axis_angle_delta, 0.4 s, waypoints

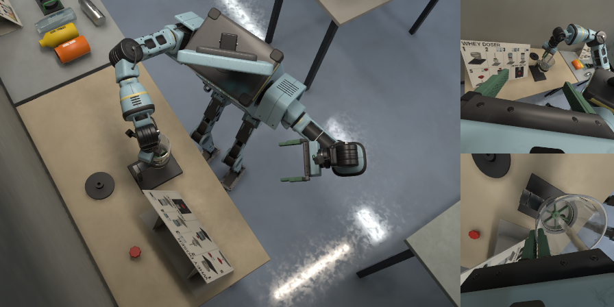R 527 -28 228, 0 0 -100, -94 -34 0, 4. L 334 414 508, 50 -75 -44, -75 -63 22, 110. Base. Camera 978 522 1836, -38 -18 -91, -60 79 9

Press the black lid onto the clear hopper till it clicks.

right position: 0.5 -1.4 -0.1; rotation: 0.00 0.00 -1.00 14.9; gripper: 0.0
left position: 0.1 0.0 0.0
base: 0.0 0.0 0.0
